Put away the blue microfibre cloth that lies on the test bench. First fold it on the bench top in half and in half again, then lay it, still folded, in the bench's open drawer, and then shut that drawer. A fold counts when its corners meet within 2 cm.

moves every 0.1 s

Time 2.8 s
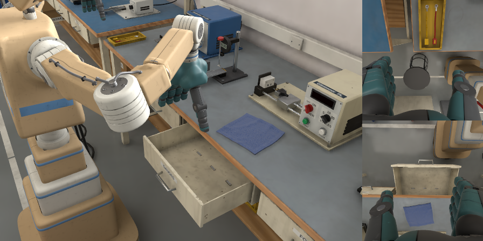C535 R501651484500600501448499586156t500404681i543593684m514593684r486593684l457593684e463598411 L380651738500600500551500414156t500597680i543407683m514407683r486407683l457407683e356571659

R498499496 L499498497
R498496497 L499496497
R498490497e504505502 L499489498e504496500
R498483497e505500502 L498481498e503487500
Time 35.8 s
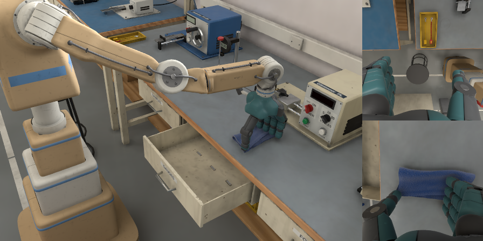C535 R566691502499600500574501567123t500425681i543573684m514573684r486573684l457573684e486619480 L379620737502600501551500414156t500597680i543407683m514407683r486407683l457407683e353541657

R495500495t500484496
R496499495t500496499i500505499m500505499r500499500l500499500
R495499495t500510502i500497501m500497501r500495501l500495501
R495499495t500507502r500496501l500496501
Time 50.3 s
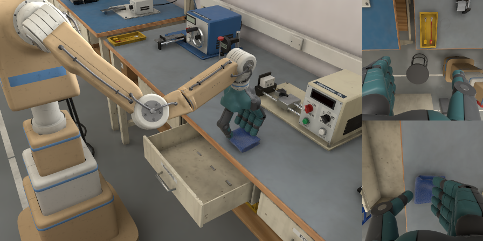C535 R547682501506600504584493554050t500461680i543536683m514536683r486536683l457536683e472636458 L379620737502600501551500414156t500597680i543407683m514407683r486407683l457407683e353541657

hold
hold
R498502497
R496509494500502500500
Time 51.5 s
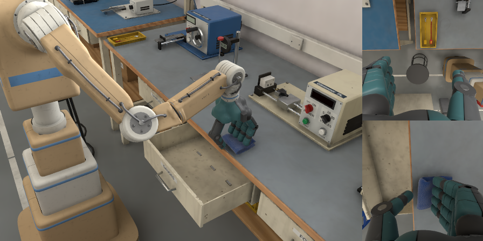C535 R539690496511599506585488551050t500461680i543536683m514536683r486536683l457536683e464641450 L379620737502600501551500414156t500597680i543407683m514407683r486407683l457407683e353541657

R478504485506501491500
R485504490508500488500
R490504493509500486500
R492504494510500485500
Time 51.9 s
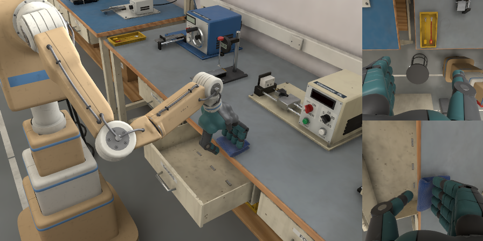C535 R533691492529594516581466548050t500461680i543536683m514536683r486536683l457536683e451642433 L379620737502600501551500414156t500597680i543407683m514407683r486407683l457407683e353541657

R492505494510499485500
R491506494510499485500
R492507494510500485500
R494507495510500484500
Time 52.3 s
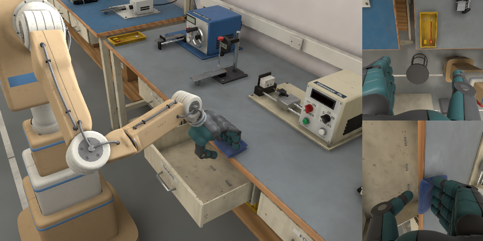C535 R530694491549582529570443542050t500461680i543536683m514536683r486536683l457536683e435641420 L379620737503600501551500414156t500597680i543407683m514407683r486407683l457407683e354541657

R495507496510500484500
R495507497510499485500
R495508497510499485500
R495508496510500484500
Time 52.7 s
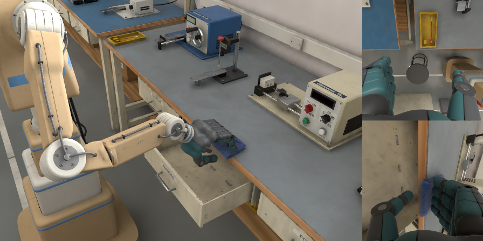C535 R529697490566564540555423533050t500461680i543537683m514537683r486537683l457537683e420644416 L379620737502600501551500414156t500597680i543407683m514407683r486407683l457407683e354541657

R496506496509500486500
R497504496507500489500
R498502498504501493500
hold
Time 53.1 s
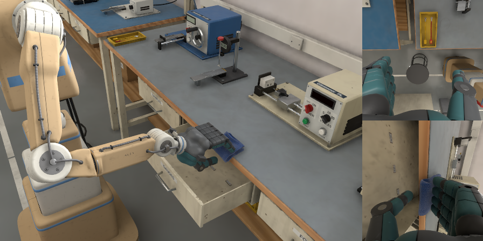C535 R528698489574550544543414526050t500461680i543537683m514537683r486537683l457537683e411647417 L379620737502600501551500414156t500597680i543407683m514407683r486407683l457407683e354541657

R500499499501500499500
hold
hold
hold
R501496500t500504500i500495500m500495500r500495500l500495500
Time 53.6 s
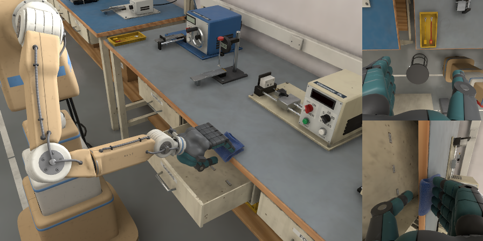C535 R528698489574550544543413526050t500461680i543537683m514537683r486537683l457537683e410647417 L379620737502600501551500414156t500597680i543407683m514407683r486407683l457407683e354541657

R503494501
R505494502t500504500
R506494503t500504500i500496500m500496500r500496500l500496500
R504495501t500504500i500496500m500496500r500496500l500496500
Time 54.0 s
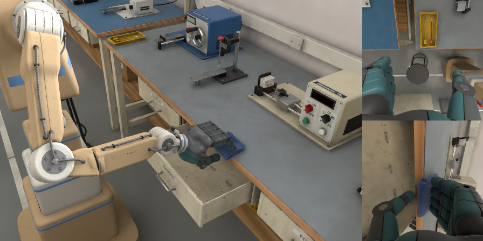C535 R530696491574550544543413526042t500464680i543532683m514532683r486532683l457532683e412647417 L379620737502600501551500414156t500597680i543407683m514407683r486407683l457407683e354541657

R500495499t500504500i500496500m500496500r500496500l500496500
R498495498t500504500i500496500m500496500r500496500l500496500
R498495498t500504500i500496500m500496500r500496500l500496500
R498496498t500504500i500496500m500496500r500496500l500496500
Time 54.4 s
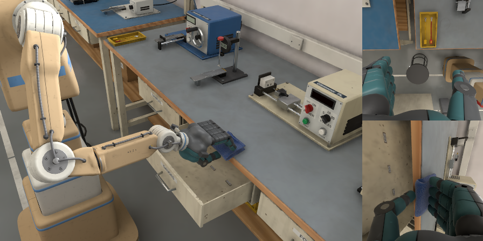C535 R530695490574550544543413526033t500468680i543527683m514527683r486527683l457527683e413646416 L379620737502600501551500414156t500597680i543407683m514407683r486407683l457407683e354541657

R497497497t500504500i500496500m500496500r500496500l500496500
R497497497t500504500i500496500m500496500r500496500l500496500
R498497498t500504500i500496500m500496500r500496500l500496500
R499498499t500504500i500496500m500496500r500496500l500496500
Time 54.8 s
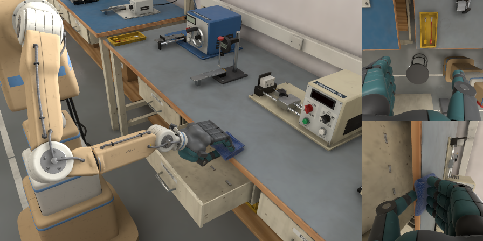C535 R529694490574550544543413526024t500472680i543522683m514522683r486522683l457522683e412645415 L379620737502600501551500414156t500597680i543407683m514407683r486407683l457407683e354541657

R499499498t500504500i500496500m500496500r500496500l500496500
R498499498i500496500m500496500r500496500l500496500
Rt500504500i500496500m500496500r500496500l500496500
Ri500496500m500496500r500496500l500496500
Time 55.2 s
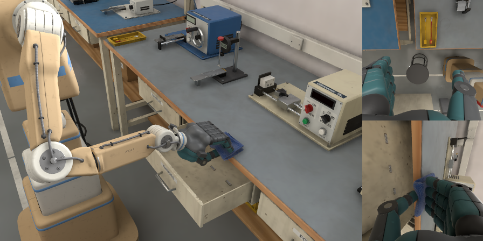C535 R529694490574550544543413526016t500476680i543518683m514518683r486518683l457518683e412645415 L379620737502600501551500414156t500597680i543407683m514407683r486407683l457407683e354541657

R499497498t500504500i500496500m500496500r500496500l500496500
R494488496i500496500m500496500r500496500l500496500
R488479493499498500500t500504500i500495500m500495500r500495500l500495500
R483478493499491501500i500495500m500495500r500495500l500495500
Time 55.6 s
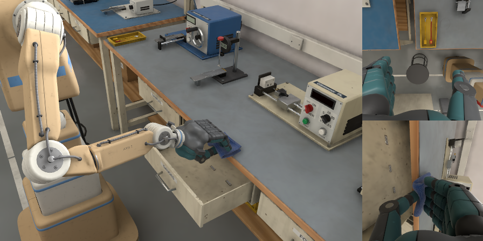C535 R526689488574550545543414527009t500478680i543514684m514514684r486514684l457514684e412640410 L379620737502600501551500414156t500597680i543407683m514407683r486407683l457407683e354541657

R480481494498484501500t500504500i500495500m500495500r500495500l500495500
R483486496498481501500t500499500i500495500m500495500r500495500l500495500
R488492498498483501500i500494500m500494500r500494500l500494500
R493496500499485501500i500493499m500493499r500493499l500493499
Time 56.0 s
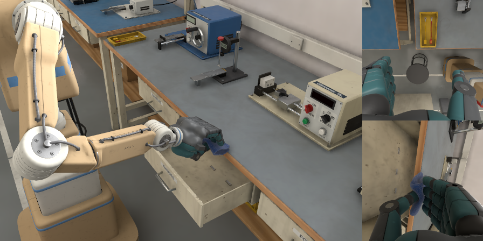C535 R519684488560553559537415539007t500477681i543509684m514509684r486509684l457509684e417623399 L379620737502600501551500414156t500597680i543407683m514407683r486407683l457407683e354542657

R493498501499486501500t500506498i500497498m500497498r500497498l500497498
R493498501499485501500t500517494i500494497m500494497r500494497l500494497
R490499501498481502500t500526489i500491495m500491495r500491495l500491495
R488499502497476502500t500527488i500489495m500489495r500489495l500489495
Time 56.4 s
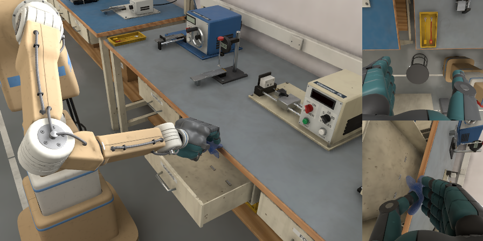C535 R515684489543556571528417549004t500478680i543507683m514507683r486507683l457507683e422617398 L379620737502600502551500414156t500597680i543407683m514407683r486407683l457407683e354541657

R487499504497473502500
R486500507497470502500
R485505510497467501500
R486511514497467501500
